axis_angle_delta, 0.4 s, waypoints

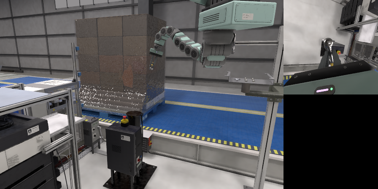R 763 200 1503, 12 28 -95, 21 93 30, 15. Base. Camera -857 605 1661, 95 -18 -24, -19 -98 0

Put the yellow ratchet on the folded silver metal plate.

position: 0.0 0.1 0.1; rotation: 0.38 -0.78 0.49 0.1; gripper: 0.0
base: -6.8 -11.0 -4.4
